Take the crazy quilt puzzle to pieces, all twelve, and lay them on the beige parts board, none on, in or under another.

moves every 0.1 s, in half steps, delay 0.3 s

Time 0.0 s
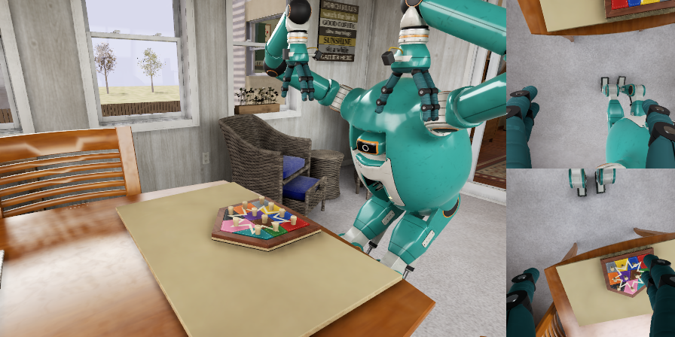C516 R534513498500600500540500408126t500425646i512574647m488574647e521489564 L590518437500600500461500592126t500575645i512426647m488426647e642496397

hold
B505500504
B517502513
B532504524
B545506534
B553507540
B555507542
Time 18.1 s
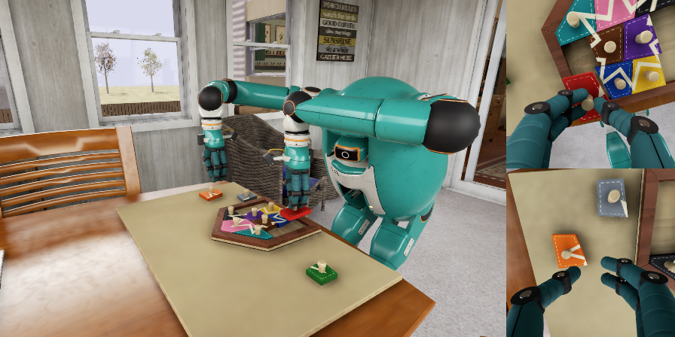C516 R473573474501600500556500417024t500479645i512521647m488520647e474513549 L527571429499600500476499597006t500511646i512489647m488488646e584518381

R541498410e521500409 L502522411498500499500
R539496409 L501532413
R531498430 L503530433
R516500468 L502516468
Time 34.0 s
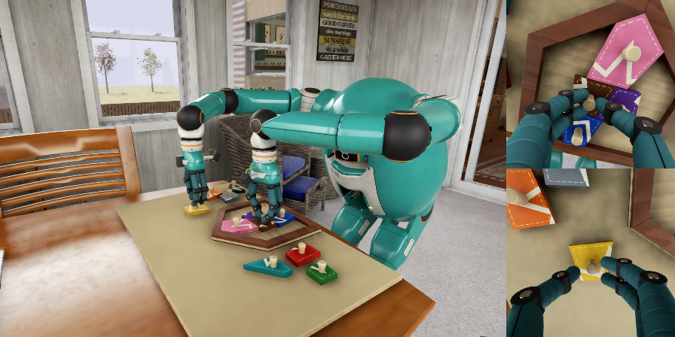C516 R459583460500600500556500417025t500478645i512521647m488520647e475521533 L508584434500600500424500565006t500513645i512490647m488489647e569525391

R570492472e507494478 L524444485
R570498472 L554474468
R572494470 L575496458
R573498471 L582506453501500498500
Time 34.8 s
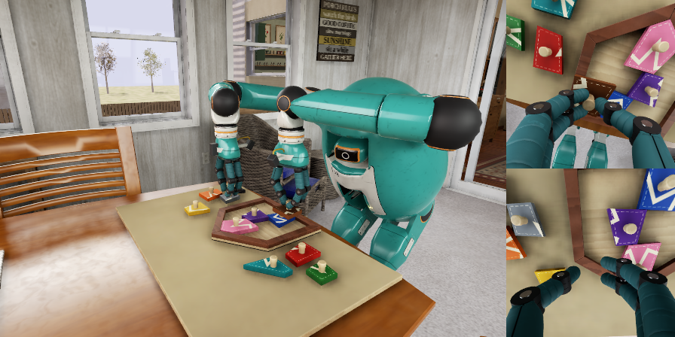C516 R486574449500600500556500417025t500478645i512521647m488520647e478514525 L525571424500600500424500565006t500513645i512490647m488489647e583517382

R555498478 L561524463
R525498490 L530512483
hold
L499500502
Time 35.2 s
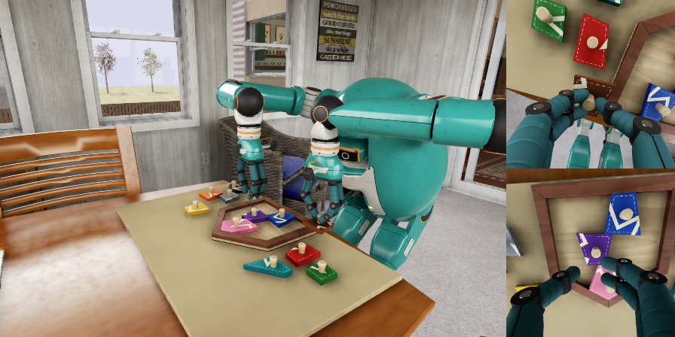C516 R502573443500600501557500417025t500478645i512521647m488520647e482513515 L543576413500600500424500565006t500513645i512490647m488490647e607518374

hold
R499518502 L501514498e500498500
R497552508499502502500 L500542500
R496566509 L501554503499502497500
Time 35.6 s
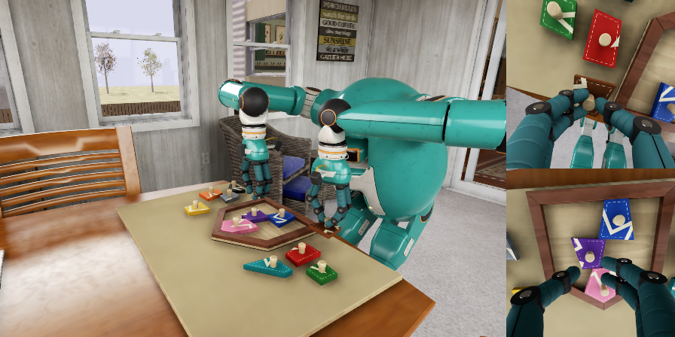C516 R502573443500600500557500417025t500478645i512521647m488520647e482513515 L544576413500600500424500565006t500513645i512490647m488490647e608518374

R497552505 L501544503
R500530500 L500526500
hold
L500504500
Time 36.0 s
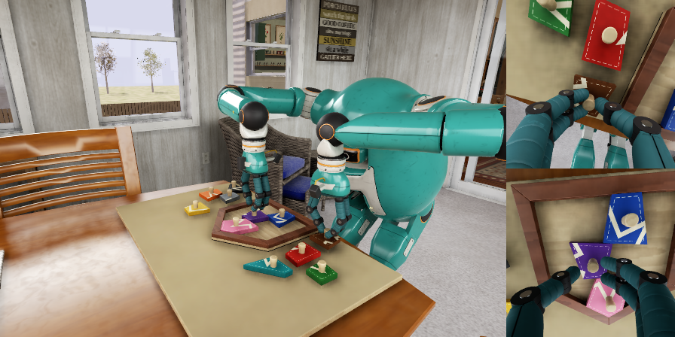C516 R502584444500600500556500417025t500478645i512521647m488520647e481519516 L544585413501600500425501566006t500513645i512490647m488490647e606521374

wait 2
Rt500505500i500494500m500494500 Lt500498499i500502499m500502499
Lt500501500i500501500m500501500
Rt500505500i500494500 Lt500502500i500498500m500498500
Rt500505500i500494500m500494500 Lt500503500i500497500m500497500
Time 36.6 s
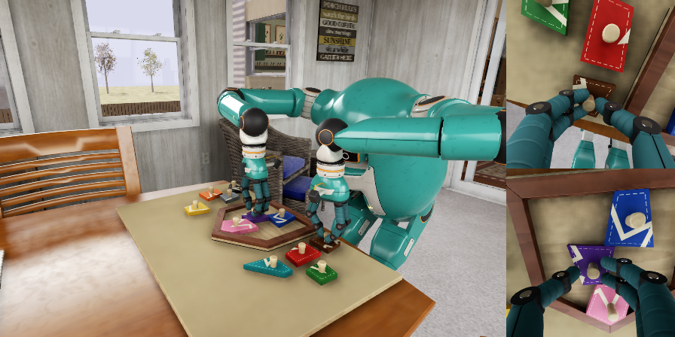C516 R502585444500600500556500417025t500478645i512521647m488520647e481520516 L544586413501600500425501566005t500513645i512490647m488490647e606522374

Rt500505500i500494500m500494500 Lt500504500i500495500m500496500
Rt500505500i500494499m500494500 Lt500508500i500490500m500490500
Rt500505500i500493499m500494499 Lt500505500i500492500m500492500
Rt500502499i500497499m500498499
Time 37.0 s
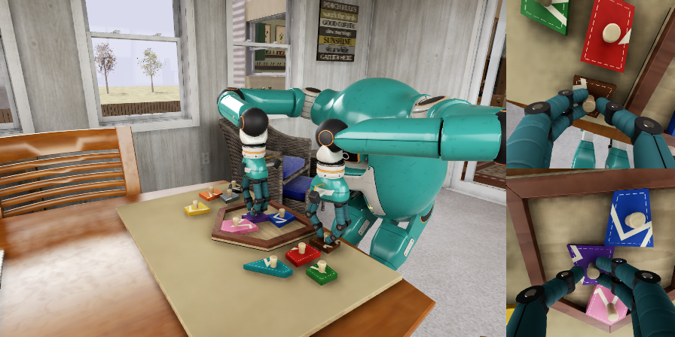C516 R502585444500600500556500417013t500484645i512514647m488514647e481520516 L544587413501600500425501566009t500515645i512489647m488488647e606522374

Rt500504498i500496498m500497498 Lt500501500m500498500
Ri500497498
L500486500
R500498500 L500460500
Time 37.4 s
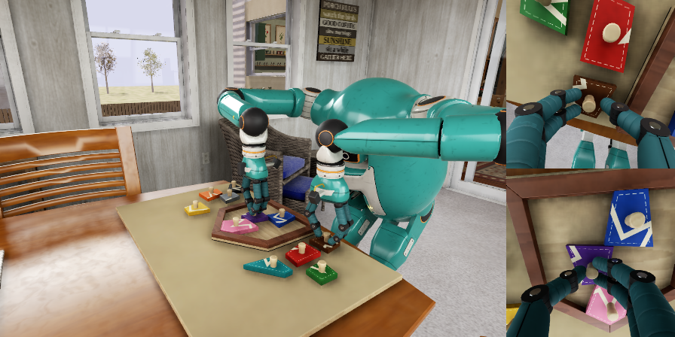C516 R502585444500600500556500417007t500486646i512511647m488511647e481520516 L544587413501600500425501566024t500521645i512480647m488480647e606522374

R500486500 L493440507501502503500
R500466500 L480436523501508503500
R497446501e500470507 L470448535502510501500
R492434502e502462504 L470474535500510500500
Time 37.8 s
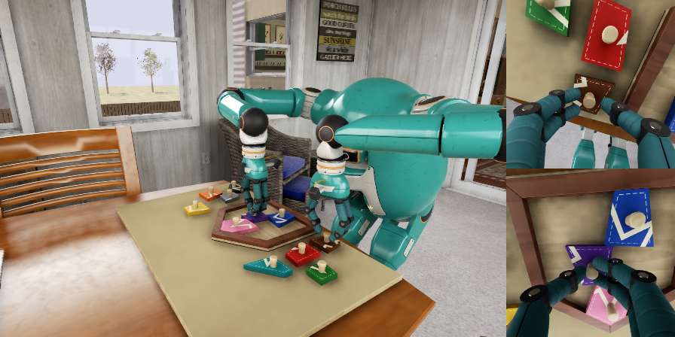C516 R502585444500600500556500417006t500487646i512511647m488510646e481520516 L544583413501600500425501566025t500521645i512480647m488480647e607520374

R470444502e499470513 L471492534500508500500
R437474505e495488516 L474500533500508500500
R413496506499500497500e490504522 L472498532500508500500
R406504509e491510518 L472500532500508500500
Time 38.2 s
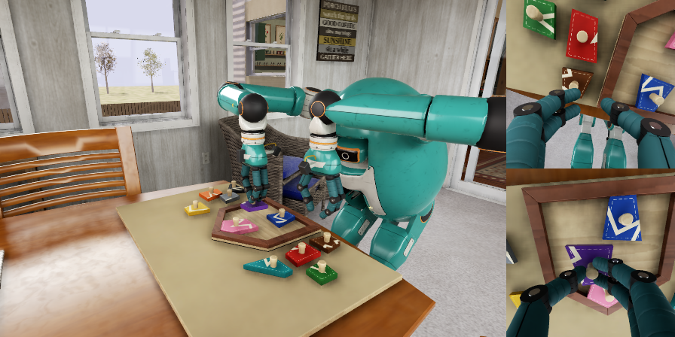C516 R501575444500600500556500417006t500487646i512511647m488510646e481514517 L539573419499600500429499571025t500522645i512479647m488480647e600517376

R407504507e494508513 L471500534500508500500
R407504507e497504508 L472498532500508500500
R407506507 L472498532500508500500
R407508507 L472498532500508500500
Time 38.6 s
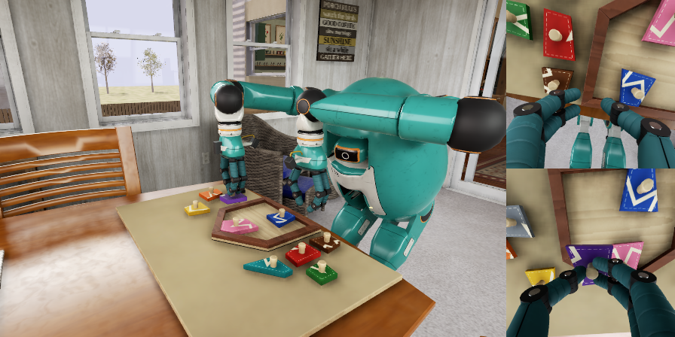C516 R482571445501600500556499417006t500487646i512511647m488510646e480514521 L532572428500600500434500575025t500522645i512479647m488480647e588518380

R409514506 L474500533500508500500
R409514506 L474498533499506502500
R415516507 L475498532499506502500
R423518505 L477498528500506500500e471494519
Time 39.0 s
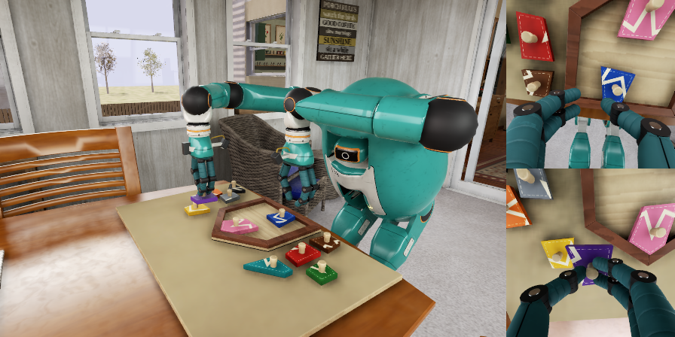C516 R462573447501600500556499417006t500487646i512511647m488510646e480516519 L526572434500600500439500579025t500522645i512479647m488480647e579518384

R431518503 L480498523500506500500
R456512502 L486498515502504501500
R483502501
hold
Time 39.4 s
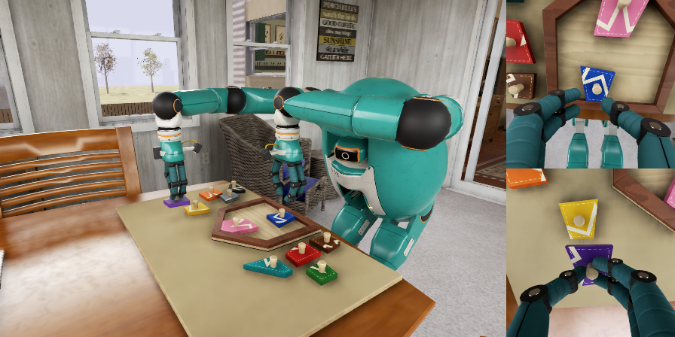C516 R446576448501600500556499417006t500487645i512511647m488510646e483519513 L521572440500600500442500581025t500522645i512479647m488480647e574518388

hold
R499528497499498502500 L502536501
R499552497 L503568502498502499500
R500552500501500503500 L502566501
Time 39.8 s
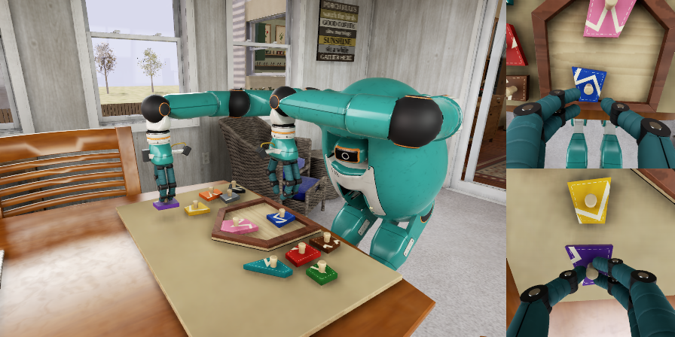C516 R440578448501600500556499417006t500487645i512511647m488510646e486521508 L520571442500600500443499582025t500522645i512479647m488480647e572518389

R500534500 L500542500
R500518500 L500520500
hold
L500500500
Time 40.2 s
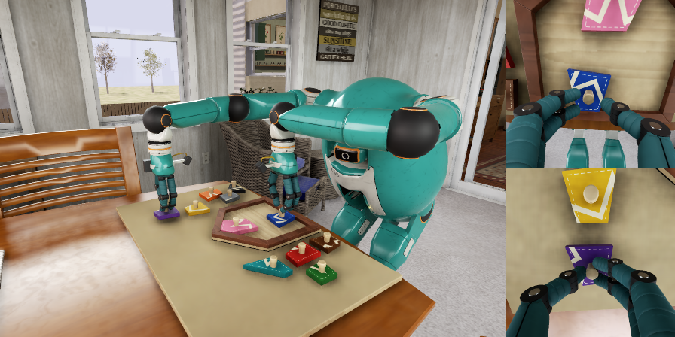C516 R440586448500600500556500417006t500487645i512511647m488510646e485525508 L520582443500600500444500583025t500522645i512479647m488480647e572523389

Rt500504498i500498500m500499500
Rt500503499 Lt500496500i500504500m500505500
Rt500501500i500499500 Lt500495500i500505500
Rt500499501i500501500m500501500 Li500505500m500505500
Rt500498500i500502500m500502500 Lt500495500i500505500m500506500
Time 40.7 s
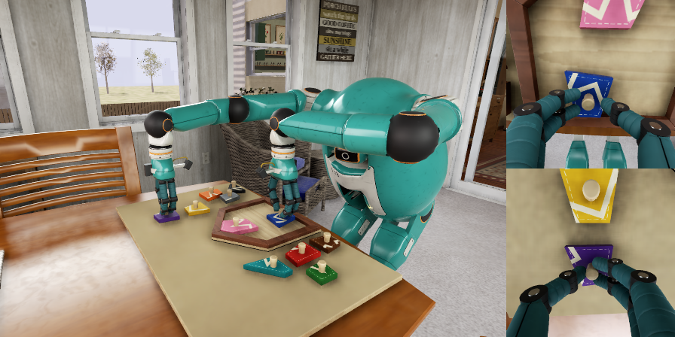C516 R440588448499600500556500417006t500487645i512511647m488510646e485526509 L520584443500600500444500583025t500521645i512480647m488480647e572525389

Rt500497500i500504500m500504500 Lt500495500i500505500m500505500
Rt500496500i500505500m500505500 Li500505500m500505500
Rt500494500i500508500m500508500 Lt500495500i500505500m500506500
Lt500501500i500501500m500506500
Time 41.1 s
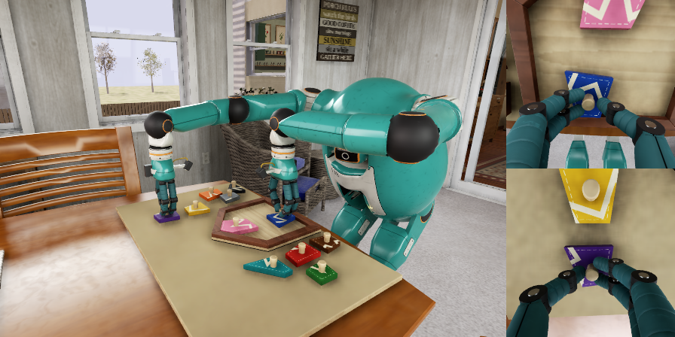C516 R440588448499600500556500417009t500485646i512512647m488512647e485526508 L520584443500600500444500583013t500516645i512485647m488486647e572525389

Lt500498499i500503499m500502499
Lt500496498i500504498m500502498
R500496500t500499500m500501500 Lt500494498
R500474500 L500498500i500503499m500502499
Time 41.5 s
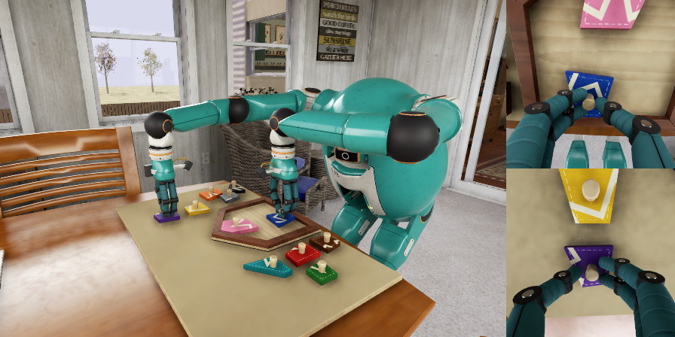C516 R440588448499600500556500417022t500480646i512519647m488519647e485526508 L520584442500600500444500583008t500514646i512488647m488490648e572525389

R503450499 L500494500
R520436491499500497500e500460504 L500476500t500496499
R539438484 L500456500
R556458479501500498500 L502438497
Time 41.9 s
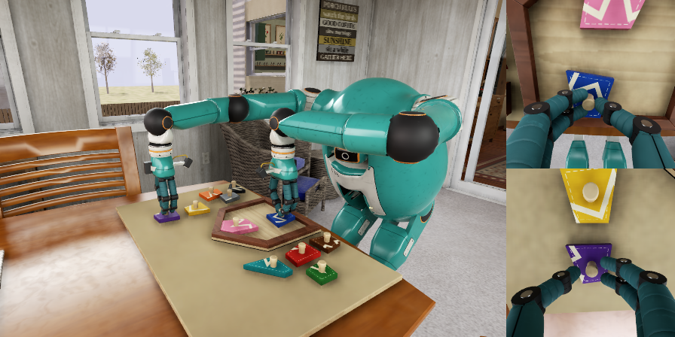C516 R440584448499600500556500417024t500478646i512520647m488520647e485525509 L520584442500600500444500583006t500513645i512488647m488490647e572525389

R566486476 L509436487
R569496470 L529458459
R569498470 L551486431
R572496470 L563500417
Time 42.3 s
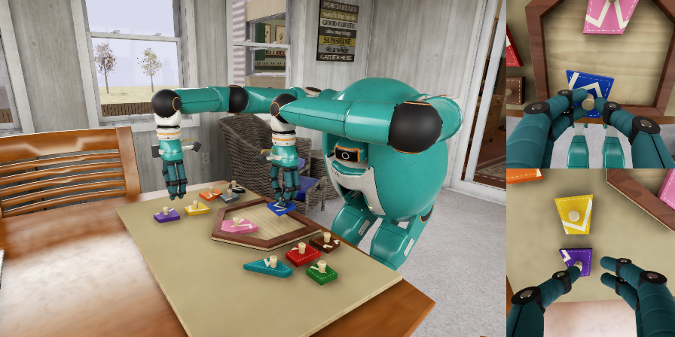C516 R451574444500600500556500417024t500478646i512520647m488520647e484517511 L521572441500600500444500583006t500512646i512488647m488489647e573518388

R570496472e506490490 L561504416501498498500e597492453
R569498473 L560506417e600490462
R568498472 L562508418e599490471
R570498469 L561512416
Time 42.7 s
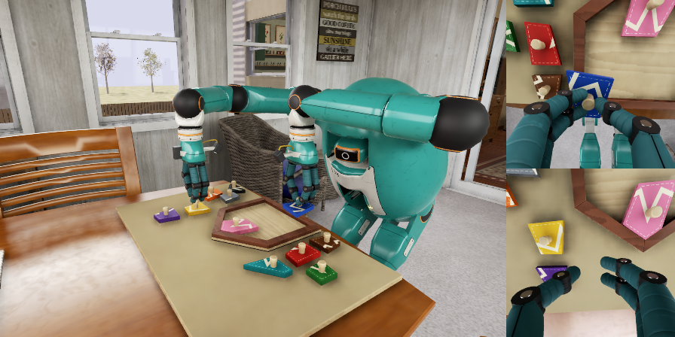C516 R465573438500600500556500417024t500478646i512520647m488520647e484517511 L531570427500600500444500583006t500512646i512488647m488489647e586517381

R572498470 L561518416500500500500i500505498m500503499
R570498472 L561524416
R564496474 L557524422
R539498484 L536516452
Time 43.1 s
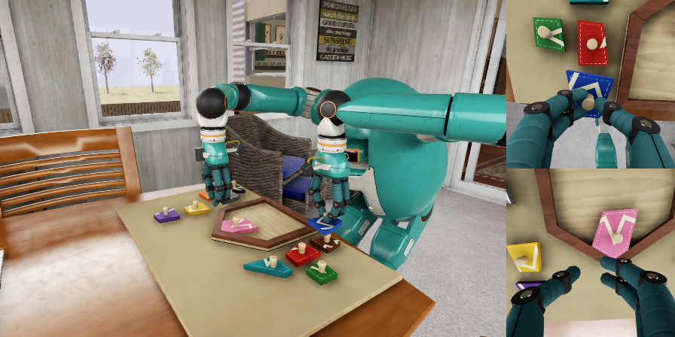C516 R482573431500600500556500417024t500478646i512520647m488520647e487515507 L546573407500600500444500583006t500512646i512488647m488490647e613515374

L512506484
R500500500
hold
R500506500 L500504500
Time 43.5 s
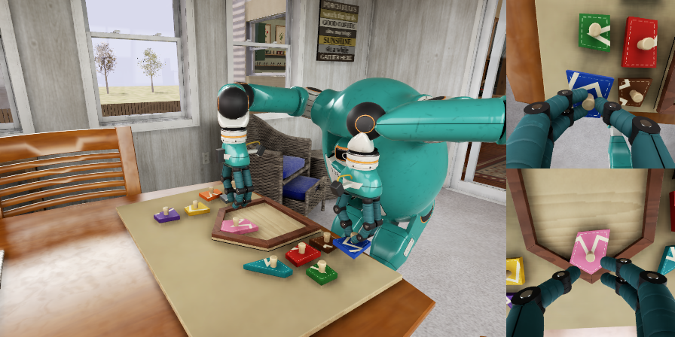C516 R491572428500600500556500417024t500478646i512520647m488520647e489515503 L554577396500600500444500583006t500513646i512488647m488490647e625514374

R501534503 L500526500
R498564506502500501500e495528504 L497550501
R497564505e497526501 L497550501
R499542502 L497534501
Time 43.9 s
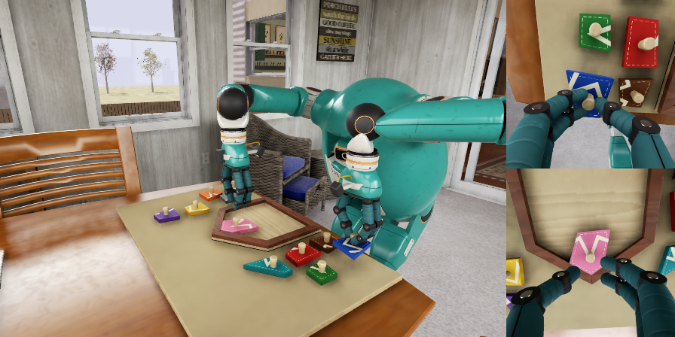C516 R491573428501600499556499417024t500478646i512520647m488520647e489516503 L554578396500600500444500583006t500513646i512488647m488490647e625514374

R502520501 L502518501
R500506500
hold
hold
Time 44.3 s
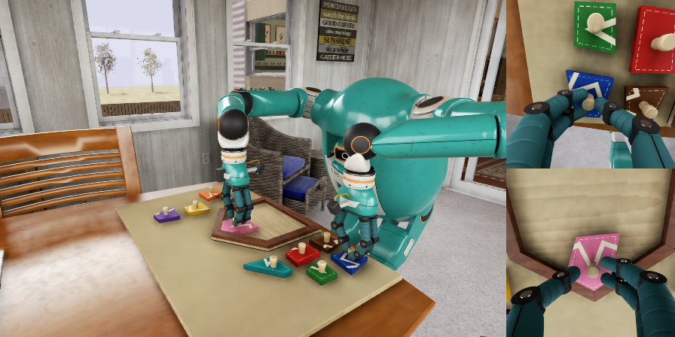C516 R491585429500600500556500417024t500478646i512520647m488520647e488521504 L554587396500600500444500583006t500512646i512489647m488490647e624518373

Rt500505500i500495500m500496500 Li500503500m500502500
R500500500t500506500i500494500m500495500 Lt500499500i500501500m500501500
Ri500494500m500495500 Lt500501500i500499500m500499500
Rt500506500i500494500m500495500 Lt500502500i500498500m500498500
Rt500506500i500494500m500495500 Lt500504500i500497500m500496500
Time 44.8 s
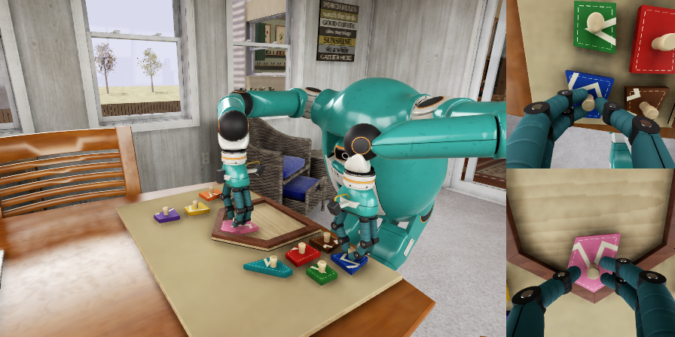C516 R490585429500600500556500417021t500480646i512518647m488519647e488521504 L554587396500600500444500583006t500512646i512488647m488490647e624518373

Rt500506500i500494500m500495500 Lt500505500i500496500m500495500
Rt500503500i500496499m500495500 Lt500507500i500493500m500491500
Rt500503498m500498499
Rt500505497i500495497m500497498
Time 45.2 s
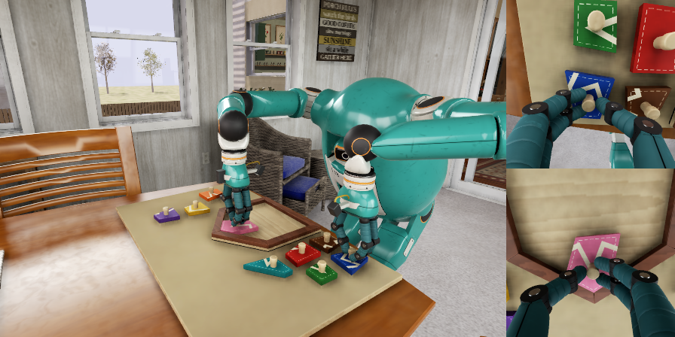C516 R491585429500600500556500417008t500487646i512512647m488513647e488521504 L554587396500600500444500583011t500515646i512486647m488488647e624518373

Ri500496498
Rt500505498 L500496500
R500498500i500497499 L498474499
R500492500 L501448498
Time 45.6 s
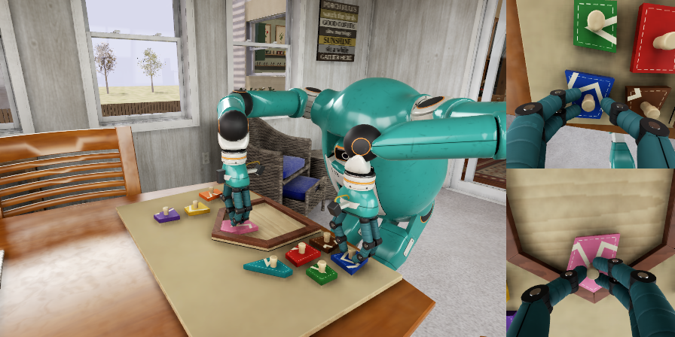C516 R490585429500600500556500417006t500488646i512511647m488512647e488521504 L554587397500600500444500583024t500521646i512480647m488480647e624518373

R500474500 L509436494
R500456500 L517434492
R498440503 L521432490
R490436512 L518432490
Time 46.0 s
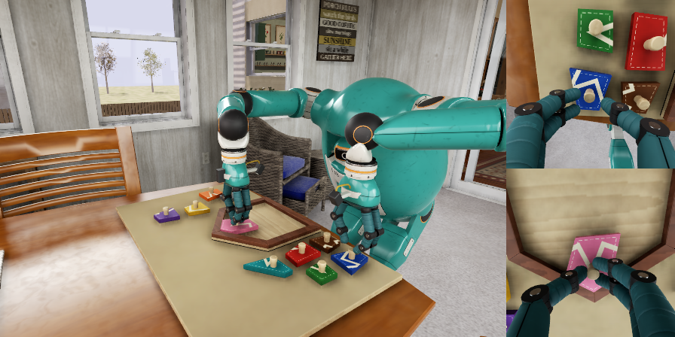C516 R490584429500600500556500417006t500488645i512511647m488512646e488521504 L554580396500600500444500583025t500521646i512480647m488479647e625516373

R465456537 L515430491e519472507
R440486561 L515436491501500498500e516472508
R428502575e461498572 L510460495
R427502577e466494576
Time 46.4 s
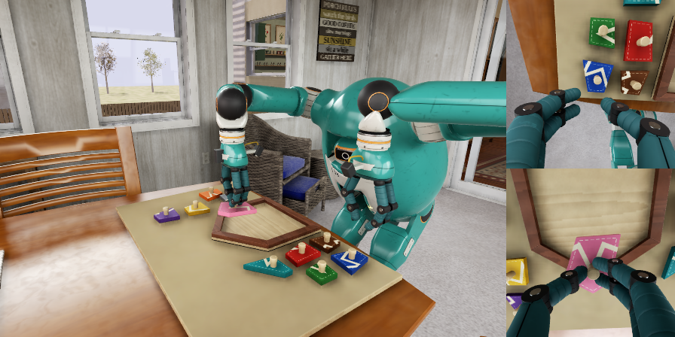C516 R489571431500600500556500417006t500488645i512511647m488512646e488515505 L558565394500600500444500583025t500521646i512480647m488479647e630511375

R427502577e471496572
R428506575e476500568
R428510575
R426508574
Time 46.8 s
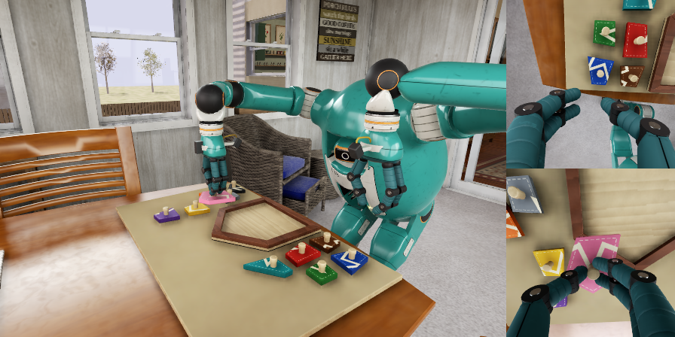C516 R473571446500600500556500417006t500488645i512511647m488512646e480514520 L560558393500600500444500583025t500521646i512480647m488479647e632507376

R426512574
R428516575
R427520577
R431520570e495506544
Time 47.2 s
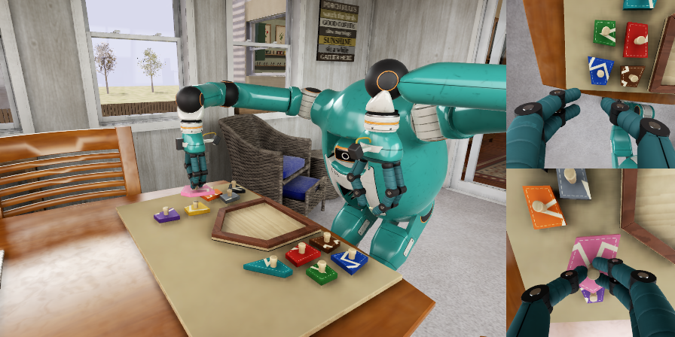C516 R457573463500600500556500417006t500488645i512511647m488512646e476515534 L560558393500600500444500583025t500521646i512480647m488479647e632507376

R458514544e498500525
hold
hold
hold
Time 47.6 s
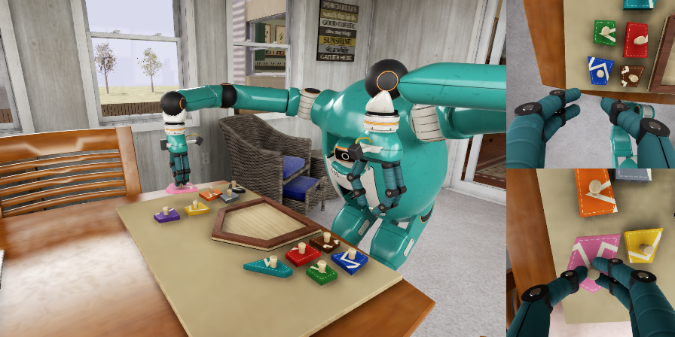C516 R442577479500600500556500417006t500488645i512511647m488512646e474517546 L560558393500600500444500583025t500521646i512480647m488479647e632507376

R500500500
hold
R500514500
R501540498497502501500
R501554498
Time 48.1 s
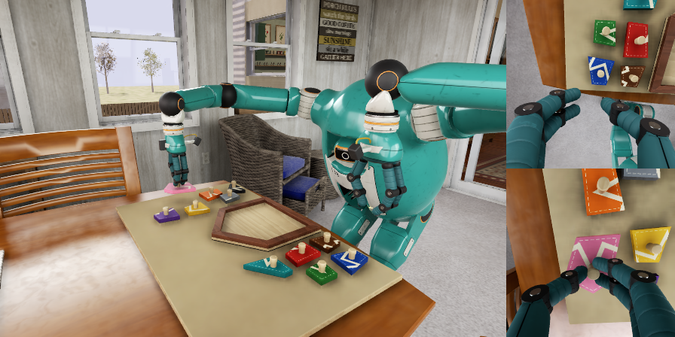C516 R442577478500600500556500417006t500488645i512511647m488512646e474517546 L560558393501600500444500583025t500521646i512480647m488479647e632507376

R498544499
R498526499
hold
hold
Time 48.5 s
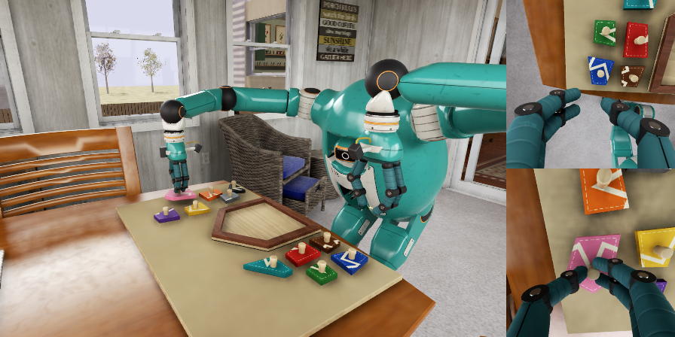C516 R442586478500600499556500417006t500488645i512511647m488512646e473521547 L560558393500600500444500583025t500521646i512480647m488479647e632507376

hold
Rt500503499i500498499
Rt500501500i500499500m500499500
Rt500499500i500501500m500501500
Rt500498500i500502500m500502500
Rt500497500i500504500m500504500
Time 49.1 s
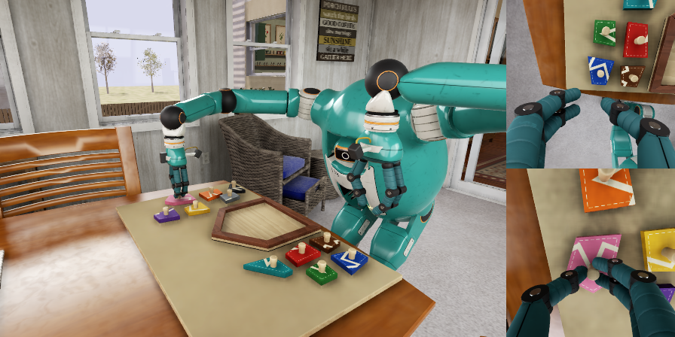C516 R442587478500600499556499417006t500488646i512510647m488512646e473522547 L560558393500600500444500583025t500521646i512480647m488479647e632507376

Rt500496500i500505500m500505500
Rt500492500i500510500m500508500
Ri500507500m500505500
hold
hold
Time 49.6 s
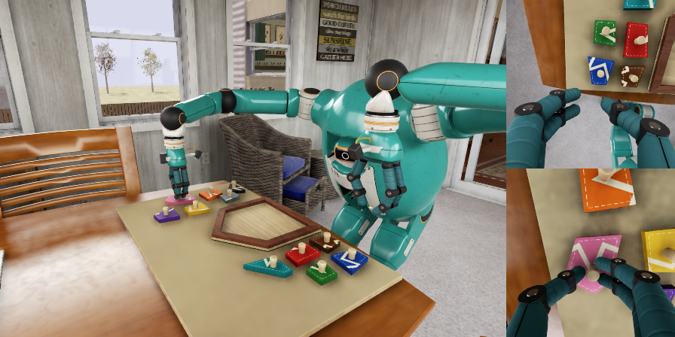C516 R442588478500600499556499417016t500483646i512516647m488518646e473522547 L560558393500600500444500583025t500521646i512480647m488479647e632507376

R500496500
R500474500
R502450504
R513436518501500498500
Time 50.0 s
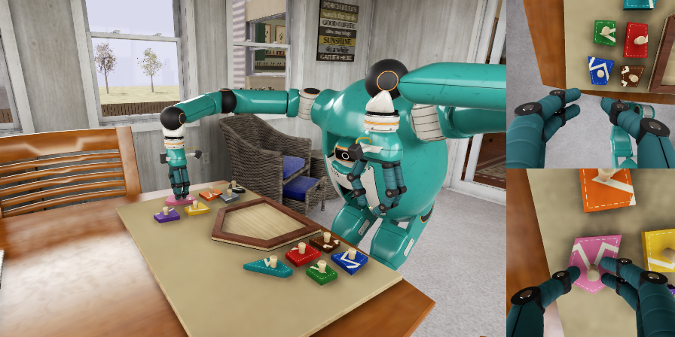C516 R442588478500600499556499417025t500478646i512520647m488521646e473522547 L560558393500600500444500583025t500521646i512480647m488479647e632507376

R523434534503500499500e502462534
R526430541e504456545
R528428542
R528428542
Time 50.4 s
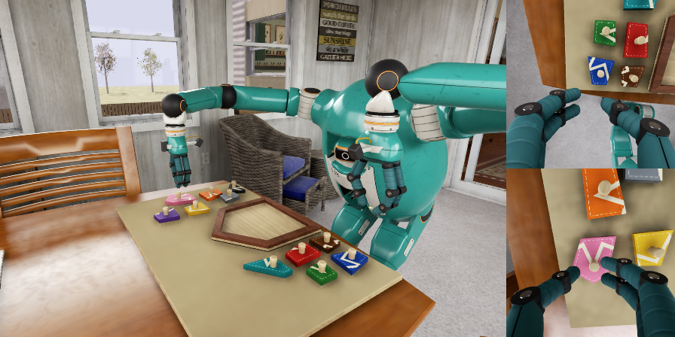C516 R443577481500600500556500417025t500478646i512520647m488521646e474518549 L560558393500600500444500583025t500521646i512480647m488479647e632507376

R526432538
R515460524
hold
R500500500
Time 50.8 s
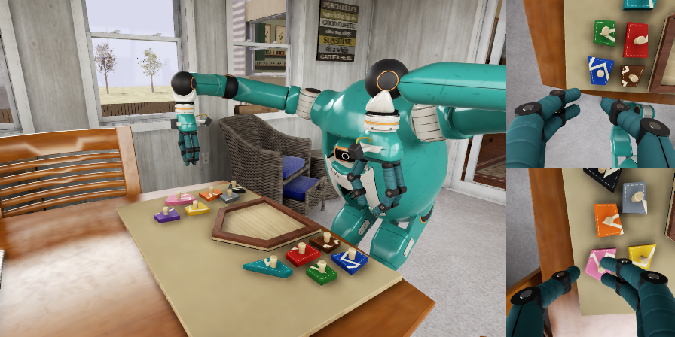C516 R450560491499600500556500417025t500478646i512520647m488521646e476508561 L560558393500600500444500583025t500521646i512480647m488479647e632507376

hold
hold
hold
hold
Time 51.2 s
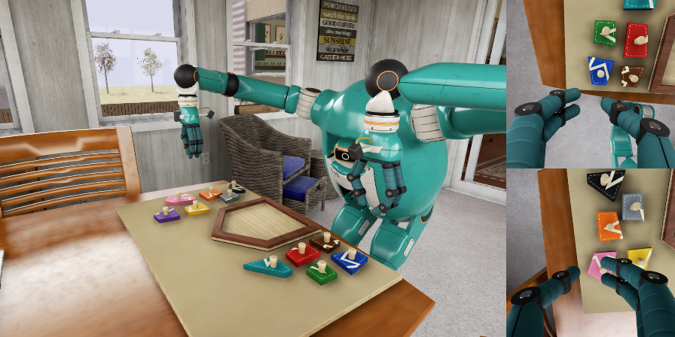C516 R451558492500600500556500417025t500478646i512520647m488521646e476508562 L560558393500600500444500583025t500521646i512480647m488479647e632507376

hold
hold
hold
hold
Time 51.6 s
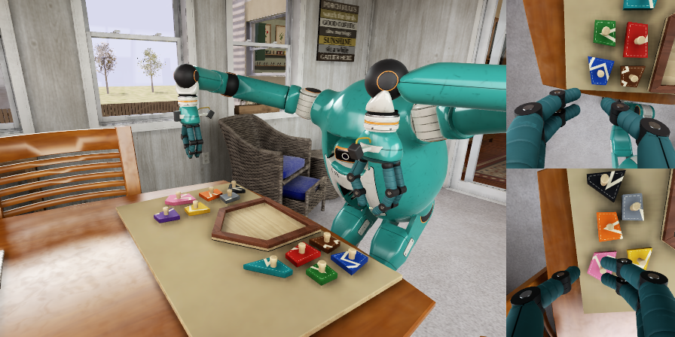C516 R451558492500600500556500417025t500478646i512520647m488521646e476508562 L560558393500600500444500583025t500521646i512480647m488479647e632507376

hold
hold
hold
hold
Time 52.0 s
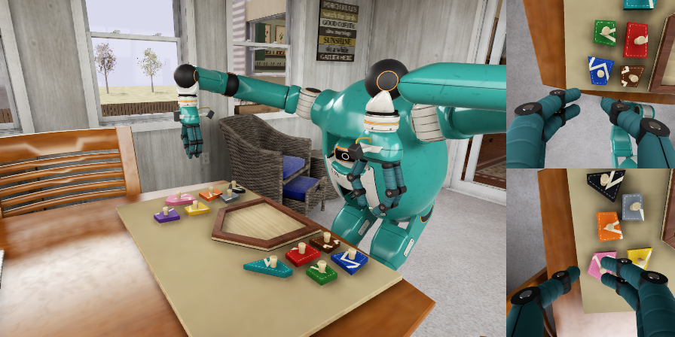C516 R451558492500600500556500417025t500478646i512520647m488521646e476508562 L560558393500600500444500583025t500521646i512480647m488479647e632507376

done
